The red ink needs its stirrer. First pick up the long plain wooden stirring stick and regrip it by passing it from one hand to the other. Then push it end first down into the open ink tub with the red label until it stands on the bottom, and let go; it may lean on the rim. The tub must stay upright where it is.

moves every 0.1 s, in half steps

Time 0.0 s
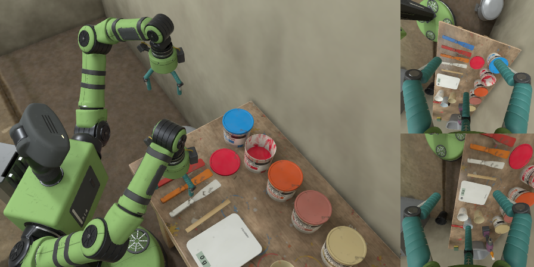C555 R478732371500600500522500598102e441707321 L468725456500600500522500598102e411700482

R500500500500500500496 L500500500500500500497
R502514502 L500512500
R504538503500504500489e502504484 L500528500498502500491
R509572505500506500500e502506473 L502556502496504503500
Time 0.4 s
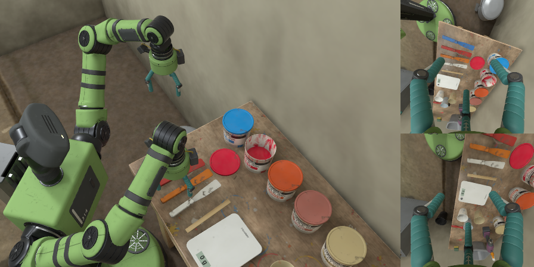C555 R479735371500600500523500597091e442708321 L468728456500600500522500598093e411700483

R513606508500510500493e506514467 L502584502494506503495
R517630508500512500500e516530468 L502604502492506503500
R519642510500512500493e526544470 L502614502492506503494
R519646510502512500500e531554476 L504616501492506503500
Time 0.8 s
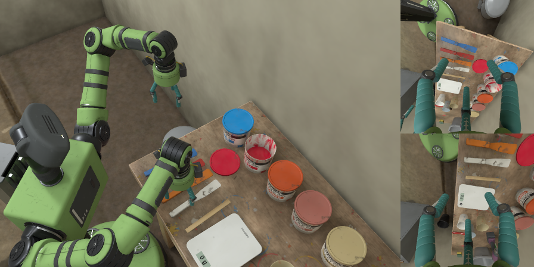C555 R482755373500600500529500596076e444712316 L468744457498600496525504597081e412709490

R518646512502512500494e532558484 L502616500493508505494
R517646510502512500500e531560490 L502616500491508505500
R517646510500512500492 L500616500491508505495
R518646512500510500500 L500616500492506503500
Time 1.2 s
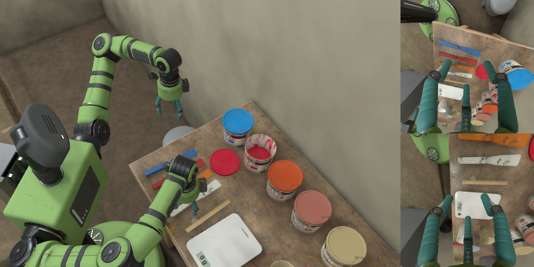C555 R485779374500600500535500594062e449721314 L469763457495599491529510595069e414723498

R518646512500510500493 L502616500492506503495
R520642511 L502614498492508503500
R522638513502506500497 L502608498492508503500
R522620511 L500594500494506503500
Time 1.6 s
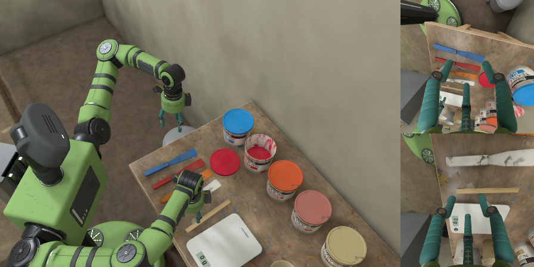C555 R488802376500600500539500592051e453733316 L469781457493599487532515594064e415733502

R519594510 L500574500496504503500
R513562508 L500550502
R507536505500500498500 L500528500498502500503
R502518502 L500514500498502500503
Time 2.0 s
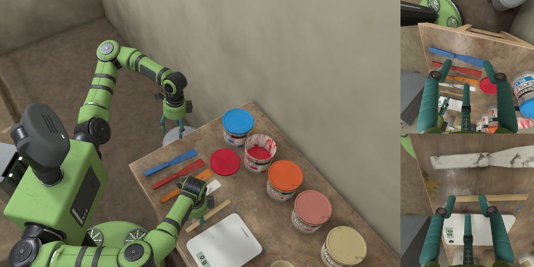C555 R490812378500600500540500592051e455741318 L469789457492599486534516593067e414734502

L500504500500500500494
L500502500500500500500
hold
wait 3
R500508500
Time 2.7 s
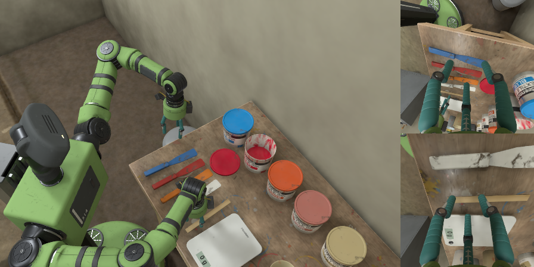C555 R490813378500600500540500592051e455741318 L469790457492599485534517593061e414734502

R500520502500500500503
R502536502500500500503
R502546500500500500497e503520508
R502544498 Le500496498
